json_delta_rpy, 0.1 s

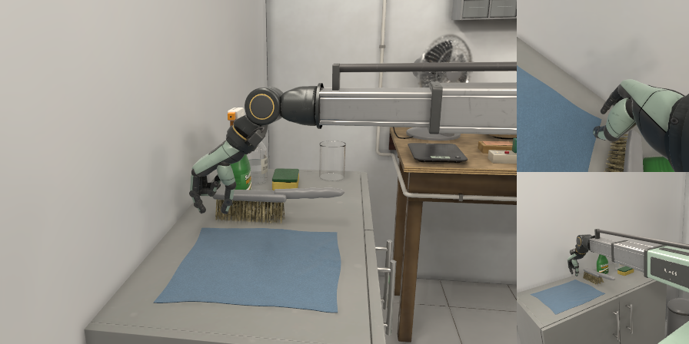R 898 -39 58, 0 0 -100, 100 5 0, 17, tips 15 25 124, 15 70 125, 6 44 74, -10 40 66. Camera 638 828 412, 18 -94 -30, -98 -18 -3

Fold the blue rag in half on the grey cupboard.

{"arm": {"position": {"x": -0.7, "y": -0.9, "z": -9.6}}}
